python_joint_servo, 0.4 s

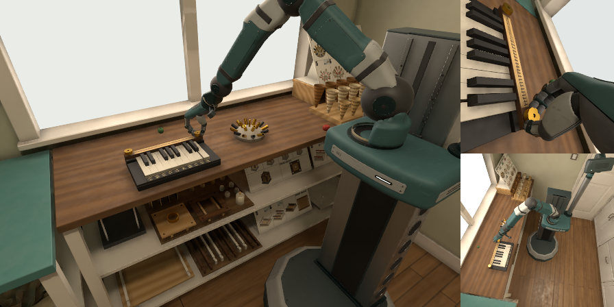R joints 62 44 102 -4 -15, 351 -531 71, -13 -10 -99, 65 -76 0, 18, tips 15 30 124, 23 63 124, 7 63 125. Torso joints 648. Base. Camera 715 357 574, -42 -73 -54, -87 50 0
arm.servo_j([1.079, 0.761, 1.783, -0.064, -0.269])
arm.gripper.move(0.018)
arm.move_thumb(0.015, 0.030, 0.124)
arm.move_index(0.023, 0.063, 0.124)
arm.move_middle(0.007, 0.063, 0.125)
torso.move(0.648)
base.move(0.000, 0.000, 0.000)

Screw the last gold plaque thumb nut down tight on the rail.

arm.servo_j([1.091, 0.764, 1.775, -0.042, -0.038])
arm.gripper.move(0.000)
arm.move_thumb(0.020, 0.066, 0.107)
arm.move_index(0.022, 0.050, 0.120)
arm.move_middle(0.005, 0.042, 0.115)
